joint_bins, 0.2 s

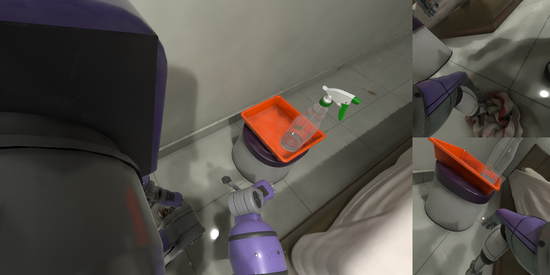R joints 60 2 -66 81 157 71 -108, 472 95 229, 0 0 -100, 100 0 0, 96, tips 15 -12 123, 21 106 124, 4 106 125, -13 107 122. L joints 29 33 -55 50 39 18 -6, 174 253 20, -14 0 -99, -88 47 12, 0, tips 16 -37 125, 22 -50 126, 8 -49 125, -13 -46 121. Torso joints 14. Head 60 58. Camera 241 60 871, 27 46 -85, 87 -50 0

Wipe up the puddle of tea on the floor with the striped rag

128 128 128 128 128 128 128 255 128 128 128 128 128 128 128 128 128 128 128 128 122 122 141 136 129 119 115 0 128 128 128 128 128 128 128 128 128 128 128 128 128 128 128
